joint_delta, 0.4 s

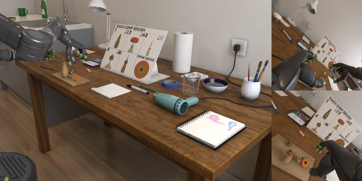R joints 45 50 -54 111 35 -73 53, 492 -232 112, 0 1 -100, 100 -1 0, 61, tips 15 8 125, 24 85 126, 6 84 126, -10 40 66, -21 39 60. L joints -7 5 -28 108 21 -11 67, 420 -48 132, 36 -93 -6, -93 -36 -1, 75, tips 15 -3 124, 21 -94 126, 4 -92 125, -12 -92 121, -28 -94 108. Torso joints 312. Base. Camera -193 -1395 476, 64 67 -37, 72 -69 0

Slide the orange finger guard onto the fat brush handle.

R466489471460452561516476t501518498i499490499m500490498r500500497l500500497 L570455454311511632497490t500499500i500505500m500503500r500502500l500502501 B500500500
